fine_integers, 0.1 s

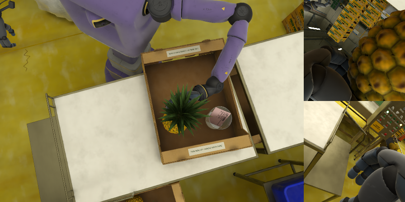R 428 -281 234, 0 -1 -100, 88 48 -1, 34, tips 17 15 106, 26 65 107, 7 65 107. L 385 519 317, 98 10 16, -10 99 0, 53, tips 19 5 106, 26 -63 108, 7 -63 108. Camera 530 497 1228, -16 -9 -98, -49 87 0
42796,-28054,23363,16045,26986,-112,3417,1683,1519,10564,2632,6496,10681,718,6496,10681,38529,51877,31736,-747,14082,813,5311,1901,532,10575,2632,-6336,10792,718,-6341,10794

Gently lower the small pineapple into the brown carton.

42781,-28103,23364,16049,26982,-109,3432,1690,1527,10565,2632,6550,10668,718,6450,10668,38567,51576,27840,-568,14331,720,3803,1146,-2572,10676,2632,-3922,9888,718,-4938,10388
